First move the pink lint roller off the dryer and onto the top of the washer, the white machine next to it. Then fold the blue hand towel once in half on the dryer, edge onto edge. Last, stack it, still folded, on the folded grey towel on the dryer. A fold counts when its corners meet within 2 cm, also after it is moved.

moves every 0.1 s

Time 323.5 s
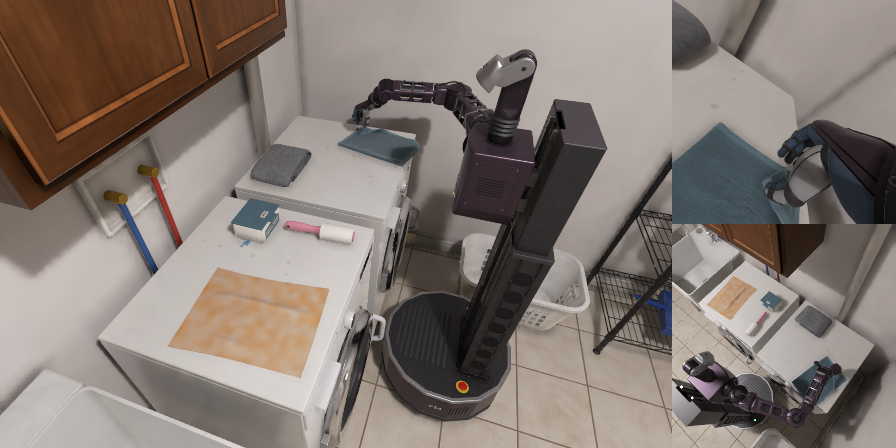C542 R525685611496600504423495564033t513516604i517562605m503562605r490562602l477564592e611643583

R485504446500485500500e497500500
R488504455499488500500
R490503465499491500500
R495502480499495500500
R498501491
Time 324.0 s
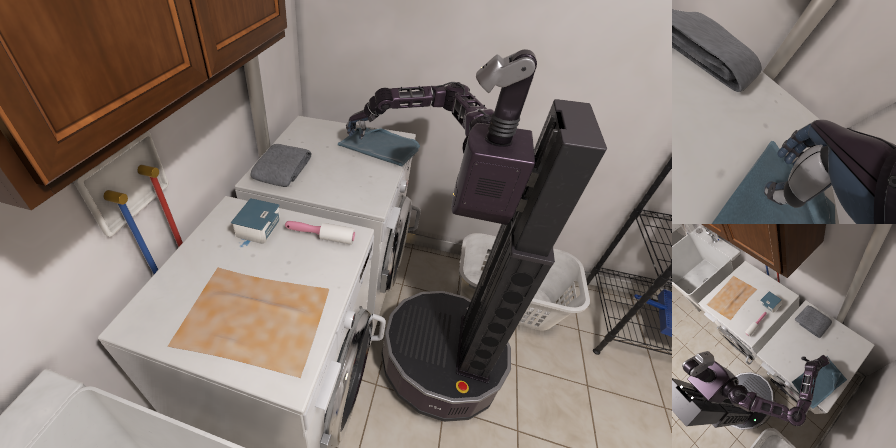C542 R519687592496600503413495549033t513516604i517562605m503562605r490562602l477564592e609643583

hold
R500499499
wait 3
R500499499
hold
hold
R504505507500499499500
R510511516500498499500
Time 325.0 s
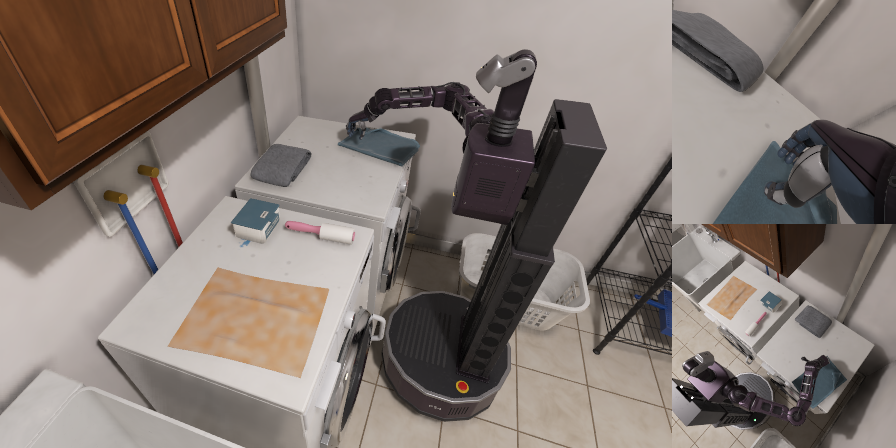C542 R520688593496600503413496548033t513516604i517562605m503562605r490562602l477564592e609643583

R516518525499497498500
R518521529499497498500
R518521531499497497500
R516518530499498498500
R512511527499498499500
